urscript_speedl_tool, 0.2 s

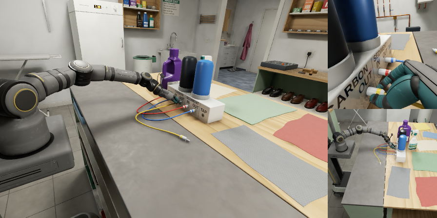R 96 353 847, 68 64 35, 46 -1 -89, 3, tips 14 28 104, 13 50 106, 6 38 52. Base. Camera 1248, 2 42 91, 100 -5 0

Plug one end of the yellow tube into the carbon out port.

speedl(in_tool([0.000, 0.000, 0.000, 0.00, 0.00, 0.00]), a=5)
rq_move(240)
set_thumb([0.000, -0.010, 0.000])
set_index([-0.006, 0.013, 0.001])
set_middle([0.000, 0.000, 0.000])
set_base([0.000, 0.000, 0.00])
